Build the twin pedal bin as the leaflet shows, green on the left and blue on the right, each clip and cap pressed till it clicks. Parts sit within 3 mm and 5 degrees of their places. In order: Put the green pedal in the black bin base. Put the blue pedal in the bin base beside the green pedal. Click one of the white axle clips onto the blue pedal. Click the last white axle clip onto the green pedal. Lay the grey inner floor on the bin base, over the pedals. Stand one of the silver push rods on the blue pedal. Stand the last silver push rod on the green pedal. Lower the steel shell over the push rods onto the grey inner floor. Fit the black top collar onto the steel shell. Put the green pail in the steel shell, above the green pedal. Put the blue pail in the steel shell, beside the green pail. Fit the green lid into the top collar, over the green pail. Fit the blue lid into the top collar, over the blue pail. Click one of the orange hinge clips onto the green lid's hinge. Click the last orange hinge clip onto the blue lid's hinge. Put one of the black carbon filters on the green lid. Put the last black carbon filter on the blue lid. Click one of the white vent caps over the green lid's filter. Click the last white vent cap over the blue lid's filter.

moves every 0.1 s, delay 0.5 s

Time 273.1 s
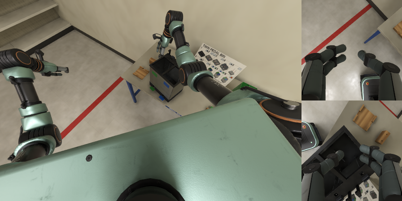C566 R515632404475596510500489599032t500475645i512524646m488524646e546590321 L368622353489586549598500522023t500521644i512481645m488481645e398606255

R478493504499515506500 L515502525499481500500
R477493505500515506500 L516503525500481500500
R477493505501514506500 L514503524500482500500
R480494504500512506500 L512502521500484500500
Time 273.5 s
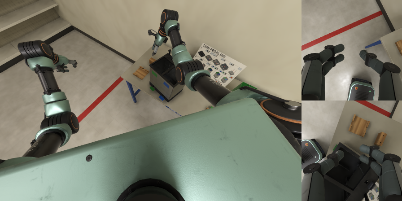C566 R505630407468593517525491596032t500475645i512524646m488524646e541589321 L374624365475587543586500550031t500525646i512477646m488477647e414604272

R483495503500510505500 L510500517500487500500
R489496502500508503500 L508500511500491500500
R493497500500505502500 L505500506500494500500
L503499502
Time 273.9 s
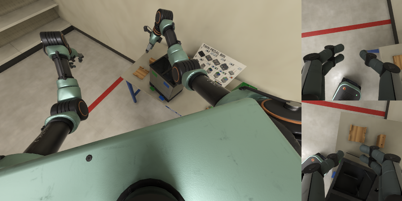C566 R496628409465591522544495590032t500475645i512524646m488524646e537587321 L379625375467588534572500570031t500525646i512477646m488476647e421597281

R499498498
hold
hold
hold
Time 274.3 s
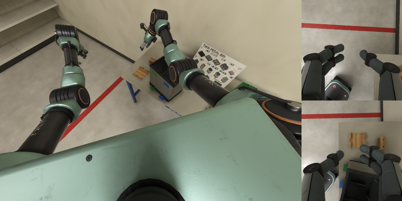C566 R488626412462588528558499581032t500475645i512524646m488524646e533586320 L383627383461588526556501583031t500525646i512477646m488476647e426585290

hold
hold
L500499497
hold
hold
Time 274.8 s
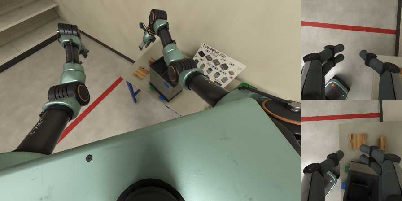C566 R487626412462588528559499581032t500475645i512524646m488524646e533586320 L383627383460588526555501584031t500525646i512477646m488476647e426585290

hold
B500500499
B501500494
B502499487
B502499480
B503498473
B504498466
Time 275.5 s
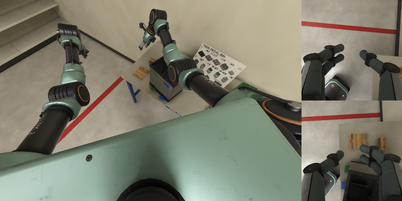C566 R487626412462588528559499581032t500475645i512524646m488524646e533586320 L383627383460588526555501583031t500525646i512477646m488476647e426585290

B505497459
B505497453
B506497448
L501498498 B506497443
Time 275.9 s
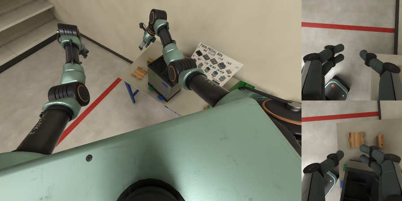C566 R488626412462588528559499581032t500475645i512524646m488524646e534586321 L383627383460588526555500583031t500525646i512477646m488476647e426585290

B507496436
B507495433
B508495426
B509495423
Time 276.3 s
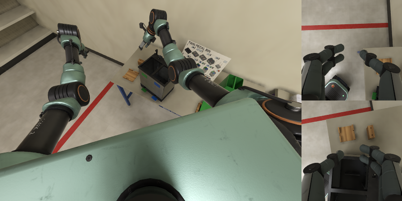C566 R488626412462588528559499581032t500475645i512524646m488524646e535586320 L383627383460588526555501583031t500525646i512477646m488476647e427585292

B509495420
B509494416
B509495416
B510495413
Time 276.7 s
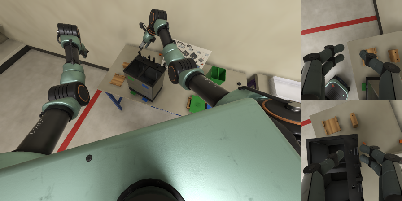C566 R488626412462588528559499581032t500475645i512524646m488524646e534586321 L383627383460588526555501583031t500525646i512477646m488476647e426585290

B510495413
B510494412
B510494410
B509494412
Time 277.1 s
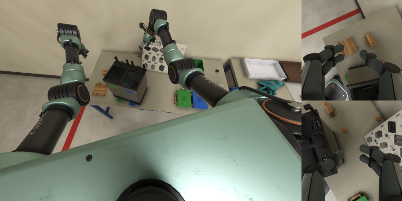C566 R488626412462588528559499581032t500475645i512524646m488524646e537586320 L383627383460588525555501584031t500525646i512477646m488476647e428585293

B509494411
B509494416
B509494418
B509495420
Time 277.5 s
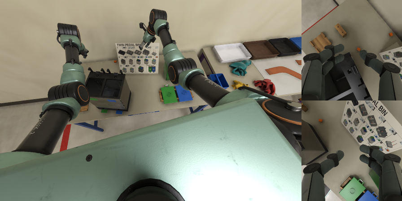C566 R488626412462588528559499581032t500475645i512524646m488524646e534586320 L383627383460588525555501584031t500525646i512477646m488476647e426585290

B509495423
B508496427
R500498498501501500500 B508496430
B507496434
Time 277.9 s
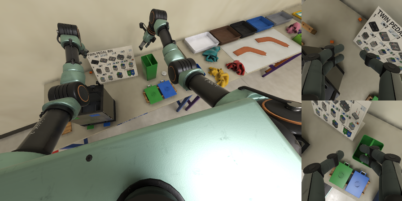C566 R488626412462588528559499581032t500475645i512524646m488524646e533586320 L383627383460588525555501584031t500525646i512477646m488476647e426585290

R501499497500500500500 B507496442
B506496445
B505497452
R500498498 B504497458
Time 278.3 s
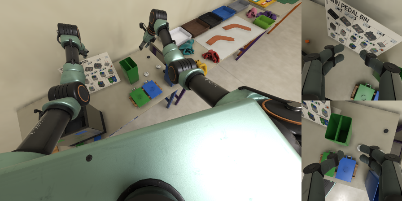C566 R488626412462588528559499581032t500475645i512524646m488524646e533586320 L383627383460588525555501584031t500525646i512477646m488476647e426585290

B504498465
B504499472
B503499478
B502499485
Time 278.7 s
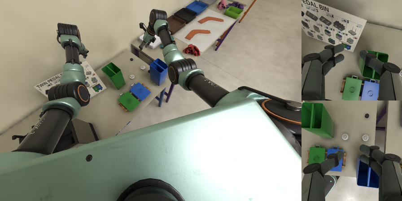C566 R488626412462588529559499581032t500475645i512524646m488524646e533586320 L383627383460588525555501584031t500525646i512477646m488476647e425585290

B501499492
hold
hold
hold
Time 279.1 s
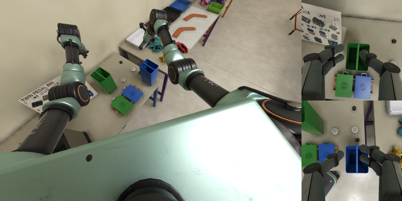C566 R487626412462588529559499581032t500475645i512524646m488524646e534586320 L383627383460588525555501584031t500525646i512477646m488476647e426585291

hold
hold
hold
hold
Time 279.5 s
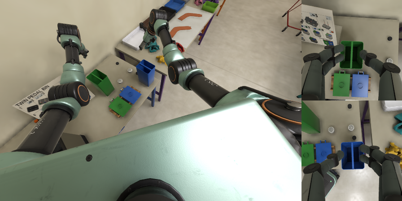C566 R488626412462588529559499581032t500475645i512524646m488524646e533586320 L383627383460588526555501584031t500525646i512477646m488476647e425585290

R501500498 L501500498
R501505498e500502502 L501505497e499502502
R501512498e500510502 L501512497e499510502
R501519498e499516502 L500519498e499516502
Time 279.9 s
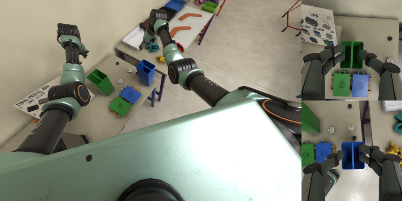C566 R488626412462588529559499581032t500475645i512524646m488524646e533586320 L383627383460588526555501583031t500525646i512477646m488476647e426585290

R500523498e499518502 L500523499e499518502
R500526498e500519501 L500526499e499518502
R500524498e500519502 L501524498e499518502
R501520498e500517502 L501520498e499518502
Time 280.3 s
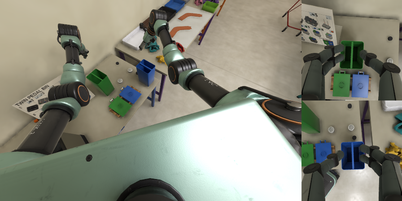C566 R488626412462588529559499581032t500475645i512524646m488524646e533586320 L383627383460588526555501584031t500525646i512477646m488476647e426585290

R501520498e500518502 L501520497e499518502
R501520498e500517502 L501520498e499517502
R501520498e500517502 L500520498e499517502
R501521498e500518502 L500520498e499517502
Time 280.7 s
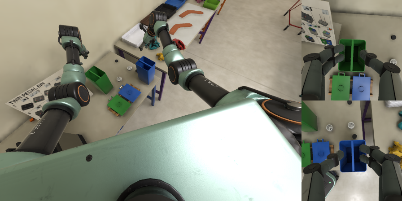C566 R488628412462588529559499581032t500475645i512524646m488524646e533586320 L383629383460588525555501584031t500525646i512477646m488476647e426585290

R500519498e499517502 L500518498e499517502
R500519498e499517502 L501519498e499517502
R500519498e499517502 L501520498e499517502
R501520498e500518502 L501520498e499517502
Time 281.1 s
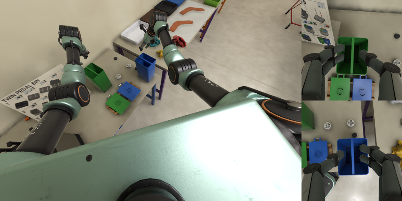C566 R488628412462588529559499581032t500475645i512524646m488524646e533585320 L383629383460588526555501584031t500525646i512477646m488476647e426584290

R501519498e500517502 L500519498e499517502
R501518498e500516502 L500517499e499516502
R501515498e499516503 L501515498e499516503
R501508499e499511503 L501508498e499511503
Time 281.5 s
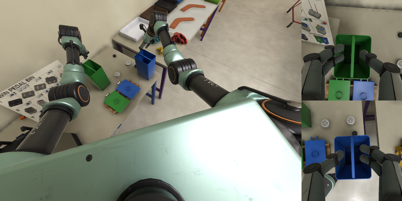C566 R488628412462588529559499581032t500475645i512524646m488524646e533586320 L383629383460588526555501583031t500525646i512477646m488476647e426585290

hold
R500499498
hold
hold
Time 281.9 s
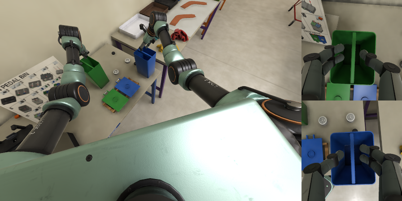C566 R488627412462588528559499581032t500475645i512524646m488524646e533585320 L383628383460588526555501583031t500525646i512477646m488476647e426584290

hold
R502501498 L502501499500500499500
R503503497499500499500 L503503498499500499500
R505506496498500498500 L505506498499500498500
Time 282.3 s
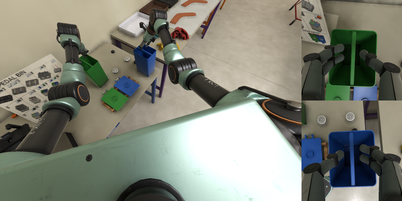C566 R488626412462588529559499581032t500475645i512524646m488524646e533586320 L383626383460588526555501583031t500525646i512477646m488476647e426585290

R504508496498501497500 L507508498498500497500
R504510496499501497500 L506510498498500497500
R502511496499500498500 L504510498
R502511497 L502510498500500499500
